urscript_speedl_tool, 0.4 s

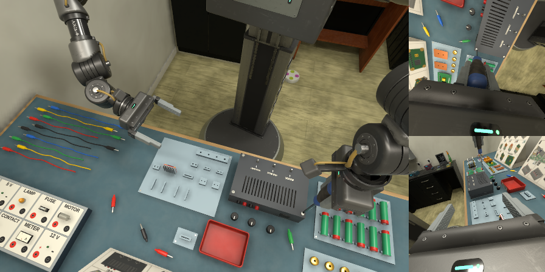R -114 555 372, 88 26 -39, -40 0 -92, 110. L 253 495 154, 0 100 0, 28 0 96, 29. Base. Camera 719, -1 85 53, 100 2 0

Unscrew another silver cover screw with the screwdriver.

speedl(in_tool([0.000, 0.000, 0.000, 0.00, 0.00, 0.00]), a=5) # right
rq_move(0) # right
speedl(in_tool([0.000, -0.001, 0.015, 0.00, 0.00, 0.00]), a=5) # left
rq_move(255) # left
set_base([0.000, 0.000, 0.000])
